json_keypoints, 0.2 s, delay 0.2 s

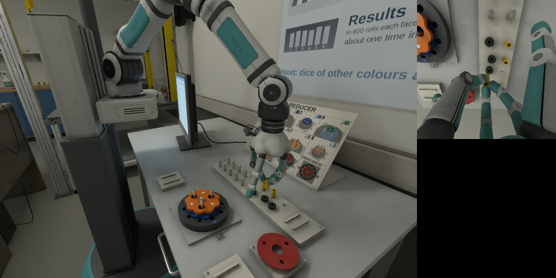R 454 -425 120, 1 -1 -100, 76 -65 1, 9, tips 0 -12 146, 104 -34 136, 7 10 146, -8 10 146, -99 -32 140. Base. Camera 162 -835 436, 25 90 -37, 96 -28 -3
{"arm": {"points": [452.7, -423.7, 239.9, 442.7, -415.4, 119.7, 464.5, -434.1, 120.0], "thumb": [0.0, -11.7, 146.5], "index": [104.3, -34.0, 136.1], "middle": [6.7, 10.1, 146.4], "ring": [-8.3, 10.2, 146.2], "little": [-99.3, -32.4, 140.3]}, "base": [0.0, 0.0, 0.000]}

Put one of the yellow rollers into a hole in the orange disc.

{"arm": {"points": [339.3, -388.6, 239.8, 331.5, -382.1, 119.9, 346.5, -395.3, 119.8], "thumb": [0.0, 3.1, 137.6], "index": [93.9, -30.8, 142.6], "middle": [0.2, -1.3, 138.9], "ring": [0.3, 0.8, 138.7], "little": [-100.4, -33.0, 139.7]}, "base": [0.1, 0.0, 0.000]}
